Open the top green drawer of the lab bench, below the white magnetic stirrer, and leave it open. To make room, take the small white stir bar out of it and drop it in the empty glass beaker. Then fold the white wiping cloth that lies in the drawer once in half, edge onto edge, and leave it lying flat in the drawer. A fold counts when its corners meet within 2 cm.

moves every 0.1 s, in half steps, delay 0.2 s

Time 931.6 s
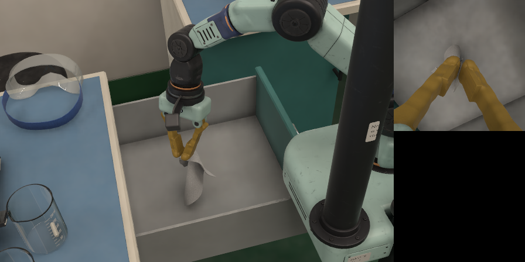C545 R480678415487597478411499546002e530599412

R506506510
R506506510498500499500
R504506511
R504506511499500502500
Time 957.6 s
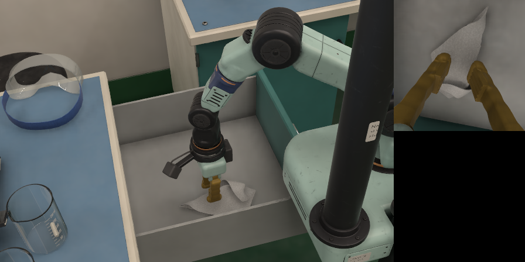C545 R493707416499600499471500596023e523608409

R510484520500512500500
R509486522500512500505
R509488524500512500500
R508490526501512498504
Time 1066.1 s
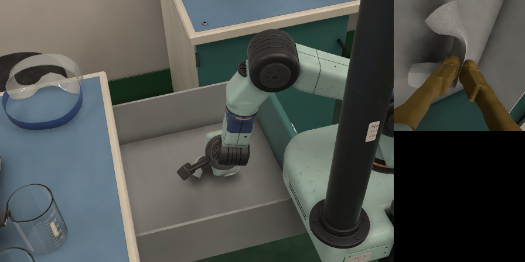C545 R494703439483574566481432571003e520612399

R495478524506500501500
R495480524506500501500
R495482524505500503500
R493486523505500503500
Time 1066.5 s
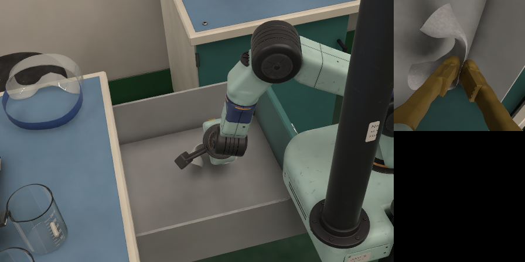C545 R493698444483571568481430568003e521609402

R495490524506500501500
R495492524506500501500
R495494524
R497496525504500502500
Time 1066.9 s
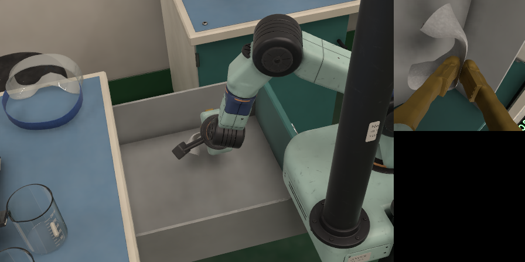C545 R492695449482568571482427566003e522609404

R495496524504500502500
R493496523504500502500
R493498523504500502500
hold
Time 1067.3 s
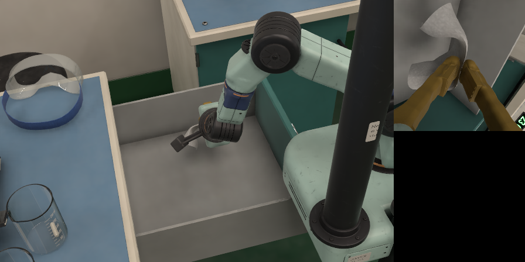C545 R491694454482566573483425564003e522609407

R500498504
hold
R500500500
hold
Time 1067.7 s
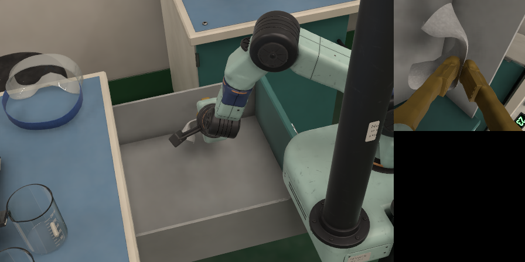C545 R490694457481565574483424563003e522610409

hold
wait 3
R500504496498500499500
R500510491496500498500
R499514488495500497500
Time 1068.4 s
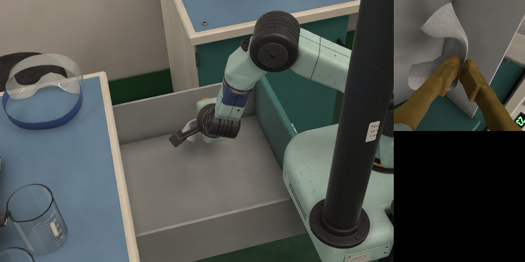C545 R490694457481565574483424563003e522610409

R501516489495500497500
R501514489494500499500
R502512487494500499500
R501512485
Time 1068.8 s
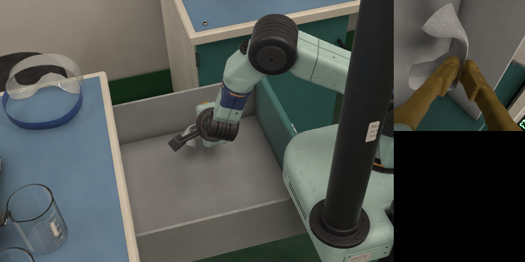C545 R490696455482567572482426565003e521611408

R501512485496500498500
R502514486496500498500
R505514485496500500500
R507514486496500500500
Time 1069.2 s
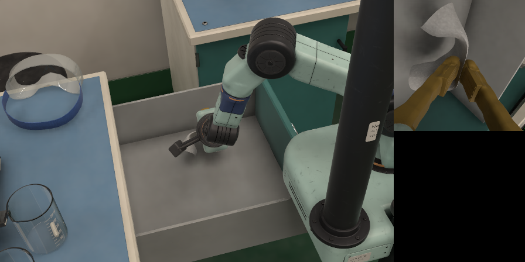C545 R490699452483570570482428567003e520612407

R505514485
R505514485496500498500
R504512482
R504512482496500498500
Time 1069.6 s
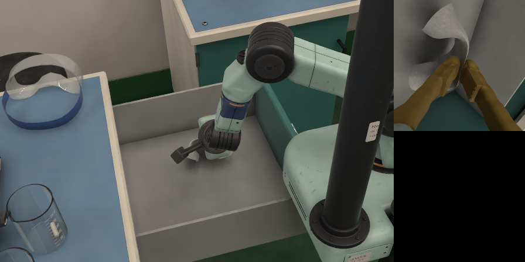C545 R491702449483571568482430569003e519613406

R503512484
R502508490
hold
hold
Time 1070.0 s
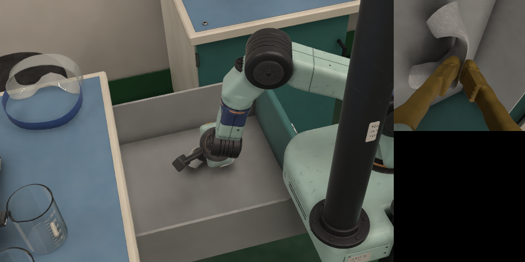C545 R492705446484573567481432570003e519615404

hold
R499490502492500498500
R498480504484500497500
R500476504482500496500
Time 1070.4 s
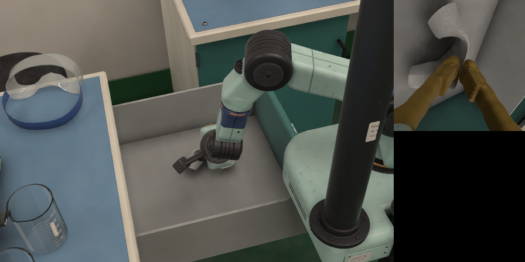C545 R492705445484573566481432570003e518615404

R502478505482500496500
R502480505482502496500
R501480507481500498500
R501482507482500496500
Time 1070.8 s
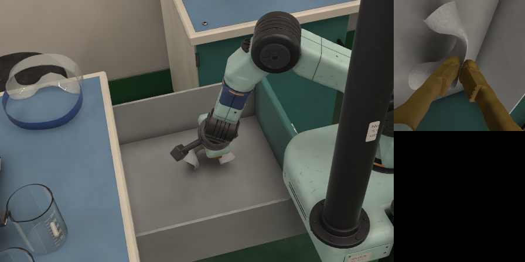C545 R492701446486581557479441578003e522608407

R499486506482500496500
R497490505482500496500
R498492508482500496500
R498494508482500496500
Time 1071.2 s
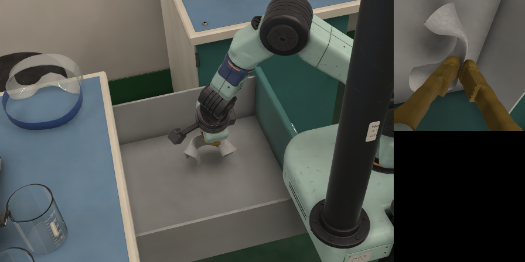C545 R492697447488588546478453585003e526604411

R499496506482500496500
R499496506482500496500
R499494506482500496500
R499494506482500496500
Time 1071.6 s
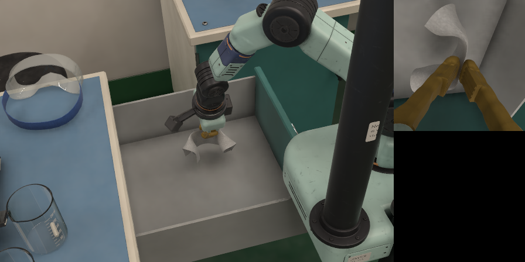C545 R491696449491594534477465591003e528604415

R499496506482498496500
R498498508482500496500
R498498508482500496500
R498498508482500496500
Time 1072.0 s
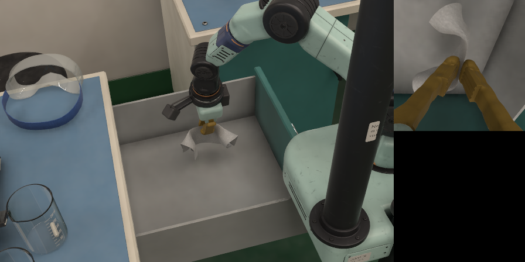C545 R491695450494598521476478595003e529605419

R498498508481500498500
R498498508479500497500
R499498506482500496500
R500500504490500498500
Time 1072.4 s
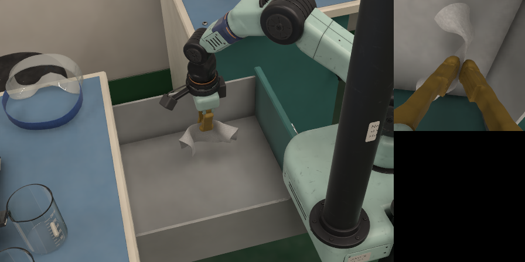C545 R491695452497600508476492597003e528609424

hold
hold
R500498500500500500500
hold
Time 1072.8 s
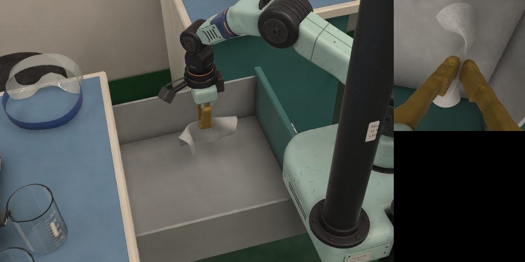C545 R490695453499600499476500597003e528613427

hold
hold
hold
hold
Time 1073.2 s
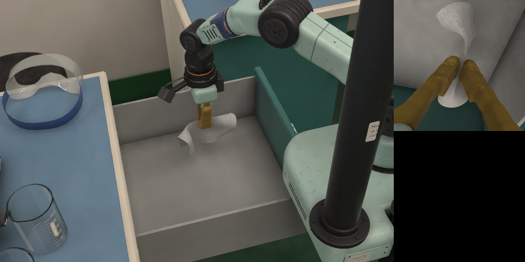C545 R490694453499600499475500597003e528613427

hold
hold
hold
hold
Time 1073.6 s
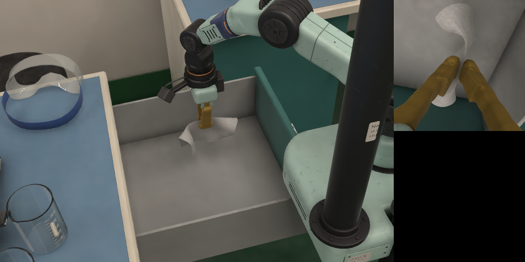C545 R490694453499600499475500597003e528613427

hold
hold
hold
hold
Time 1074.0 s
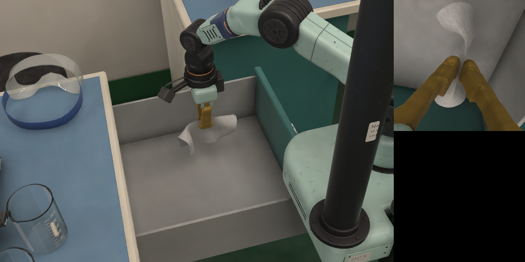C545 R490694453499600499476500597003e528613427

R502502501494500499500
R501504503490500498500
R500504504488498497500
R499504502486498498500
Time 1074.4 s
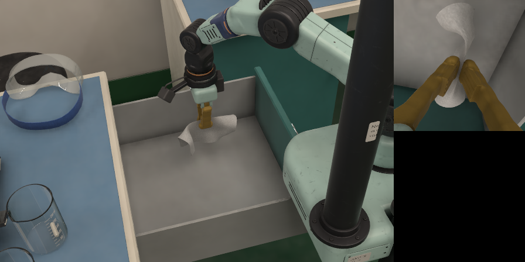C545 R490694453499600498476502597003e528614427

R499504502486500498500
R501504503488500497500
R500504504488500497500
R501504503488500497500
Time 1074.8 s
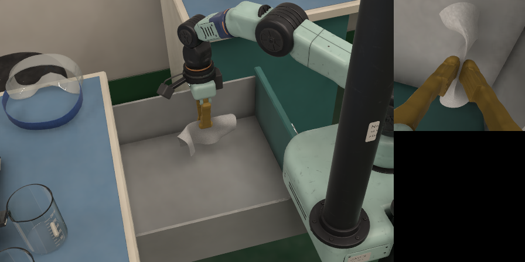C545 R490695454501599488475512596003e527621430

R502504501492500498500
hold
hold
hold
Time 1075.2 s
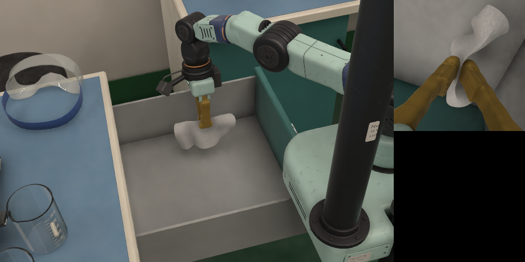C545 R490696454504598481475520595003e527630433

hold
hold
hold
hold
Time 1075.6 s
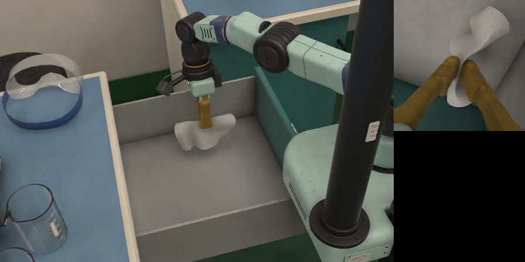C545 R491696454504598481475520595003e527631433

hold
hold
hold
hold
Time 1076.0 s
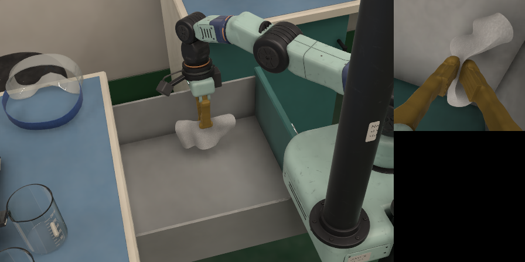C545 R490696454504598481475520595003e527631433

hold
hold
hold
hold
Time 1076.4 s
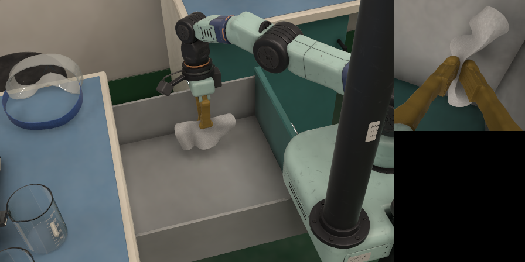C545 R490696454504598481475520595003e527631433

hold
hold
hold
hold
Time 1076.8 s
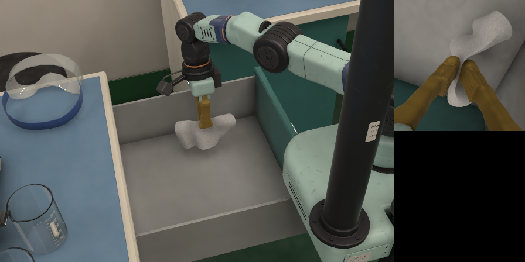C545 R490696454504598481475520595003e527631433

hold
hold
hold
hold
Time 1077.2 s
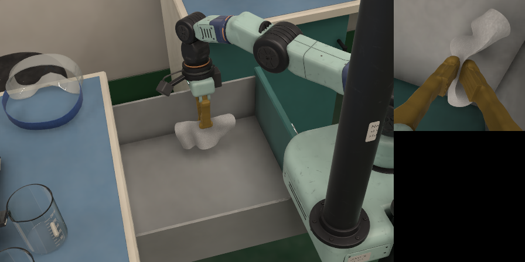C545 R490696454504598481475520595003e527631433

R500502500508500502500
R498502499516500503500
R500502496520500505500
R500504496520500505500
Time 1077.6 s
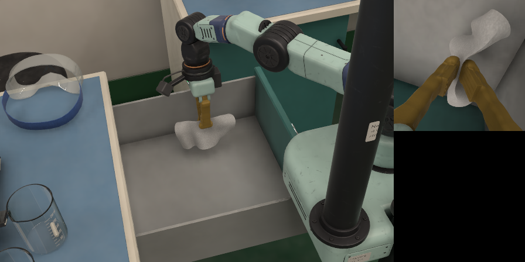C545 R490697454503598483475518595003e527628432

R501506494518500504500
R502508492516500503500
R502510486514500502500
R505512480512500503500
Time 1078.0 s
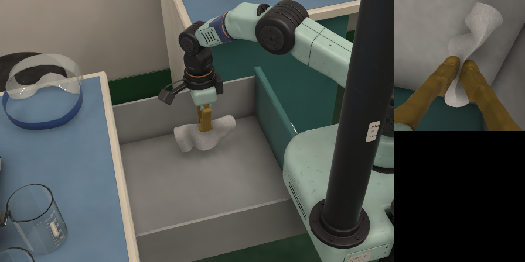C545 R490698453500600496475504597003e527617428

R505516476512500503500
R505520476510500502500
R507522477510500502500
R509522476512500503500
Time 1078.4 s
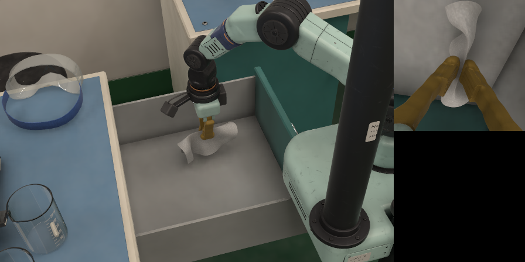C545 R491700450498600506475494597003e527611424

R509520471514500502500
R507520468514500502500
R504518469514500504500
R506518469514500504500
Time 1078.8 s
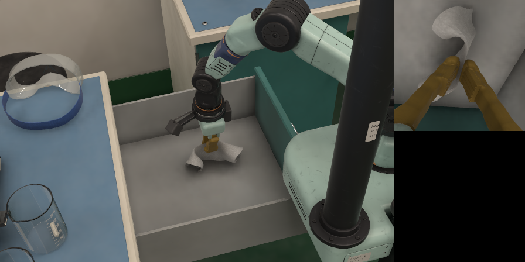C545 R493705444496599515475484596003e526609419

R507516470512500503500
R507518470513500502500
R507520470514502502500
R509520471514502504500
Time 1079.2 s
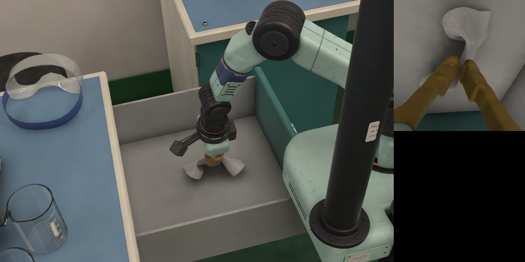C545 R494709438493597525475474593003e523609413

R509518471512500503500
R509518471512500503500
R507520470514500504500
R507520472514500504500
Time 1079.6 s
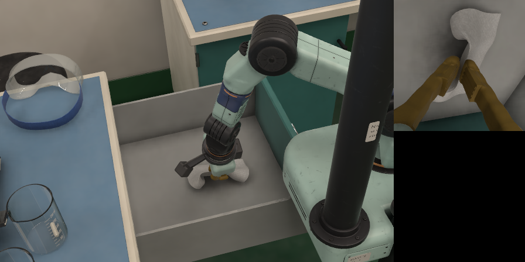C545 R495713431491594534476465590003e521611407

R504512482
hold
hold
R500500500
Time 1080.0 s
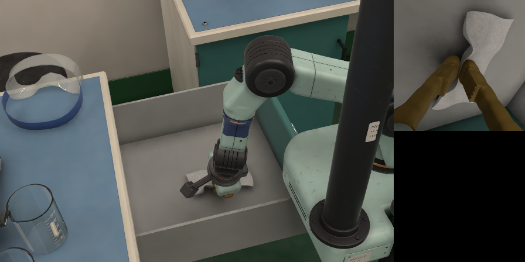C545 R497716426489590542477456587003e518615400

hold
hold
hold
R501494498502500501500
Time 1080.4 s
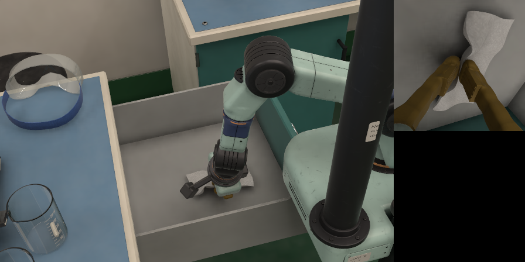C545 R497716426489590542477457587003e518615400

R502488496502502501513
R502488496
R502490496500500500530
R503494499
R503494499500500500540
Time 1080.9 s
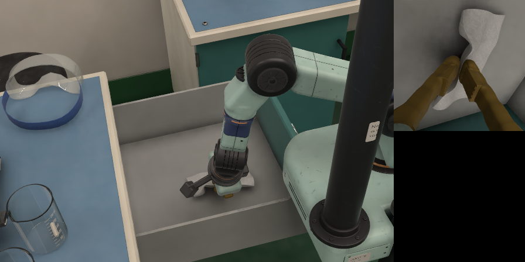C545 R497714425489590543478456587003e519614399

R502494496500500500521
R500494496
R499494497
hold
